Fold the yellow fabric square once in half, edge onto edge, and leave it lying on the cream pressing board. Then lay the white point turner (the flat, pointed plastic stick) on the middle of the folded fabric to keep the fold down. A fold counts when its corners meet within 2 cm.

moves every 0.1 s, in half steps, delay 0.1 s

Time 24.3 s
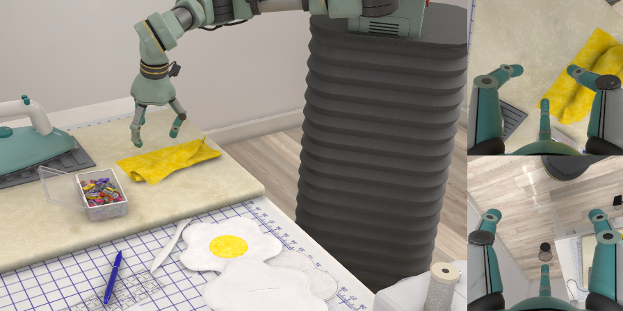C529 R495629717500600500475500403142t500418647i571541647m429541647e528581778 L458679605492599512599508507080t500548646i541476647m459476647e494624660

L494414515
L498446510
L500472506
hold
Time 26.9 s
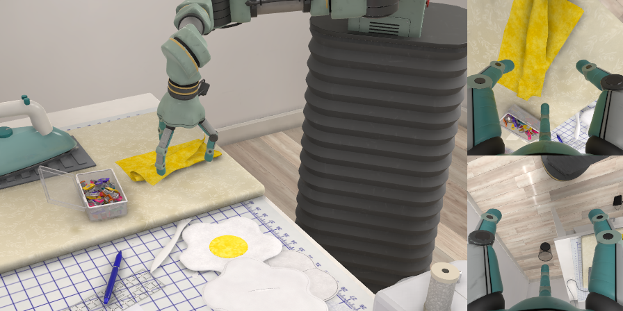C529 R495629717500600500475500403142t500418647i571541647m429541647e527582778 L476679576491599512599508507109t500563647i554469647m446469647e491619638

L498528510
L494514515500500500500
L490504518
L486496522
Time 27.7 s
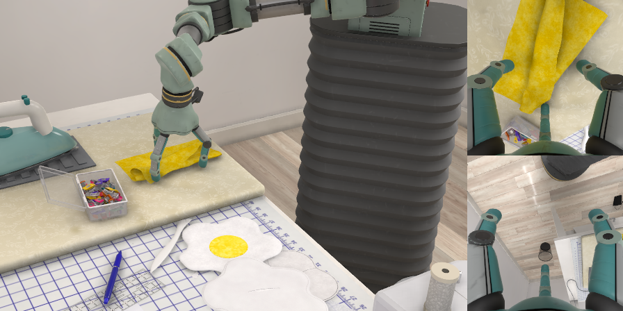C529 R495629717500600500475500403142t500418647i571541647m429541647e527582778 L472685581492599512600507507110t500563647i554469647m446468647e491624643

L485492520
L484494524
L484494524
L483496525
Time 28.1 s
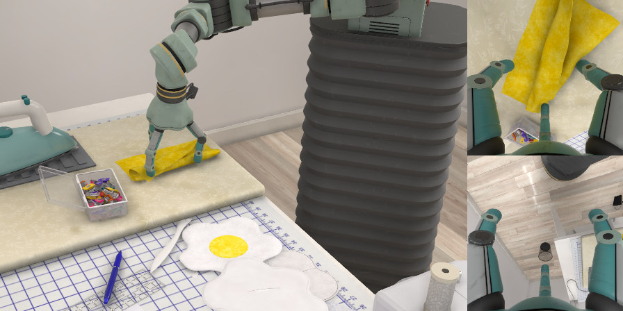C529 R495629717500600500475500403142t500418647i571541647m429541647e527582778 L469685584492599513600507507110t500563647i554469647m446468647e491624645

L484496524
L490498518
hold
L503496503
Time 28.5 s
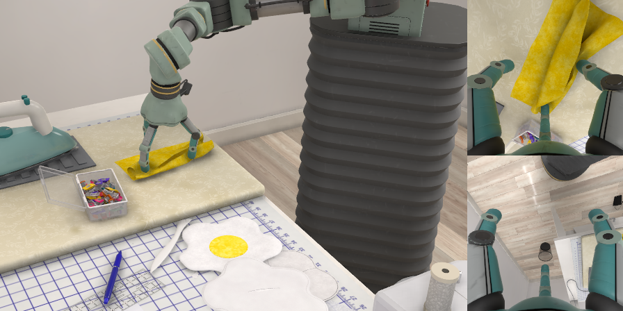C529 R495629717500600500475500403142t500418647i571541647m429541647e527582778 L466684588492599512600507507110t500563647i554469647m446468647e492624648

hold
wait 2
L504496502500504500500
L504496500500506500500
L505496498500508500500
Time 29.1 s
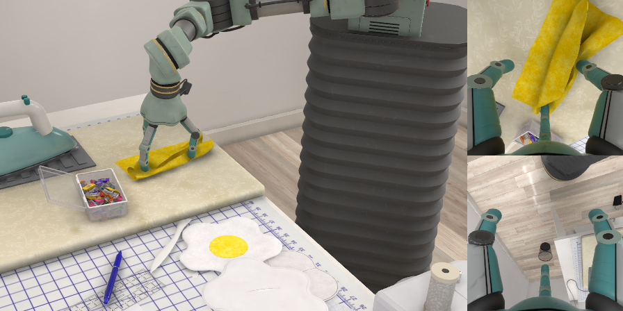C529 R495629717500600500475500403142t500418647i571541647m429541647e527582778 L466684588492599513600507506110t500563647i554469647m446468647e492624648

L505496498500508500500
L507496499500510500500
L507496499500510500500
L507496499500508500500
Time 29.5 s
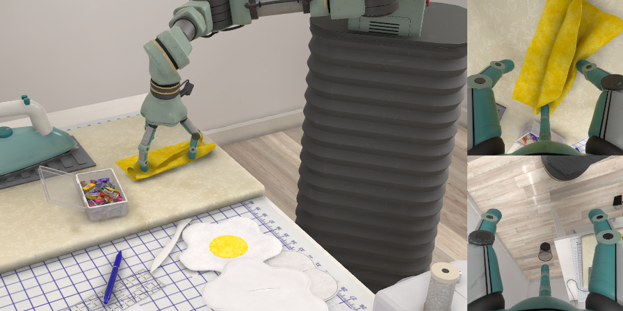C529 R495629717500600500475500403142t500418647i571541647m429541647e527582778 L467684588493599513600507501110t500563647i554469647m446468647e492624647

L507496499500508500500
L507496499500508500500
L507496499501510498500
L507494499501508498500
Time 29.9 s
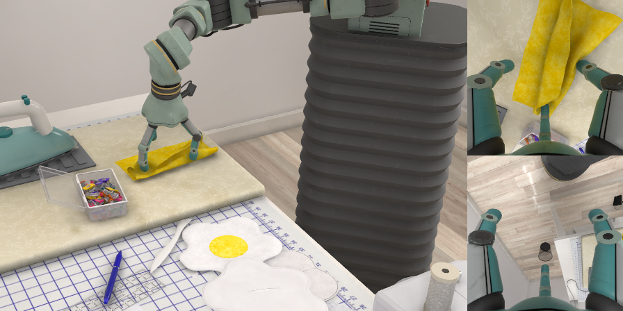C529 R495629717500600500475500403142t500418647i571541647m429541647e527582778 L467684588494599514600507496110t500563647i554469647m446468647e491623647

L505494498501508498500
L504494500501508498500
L504494500502508496500
L504492502502508494500
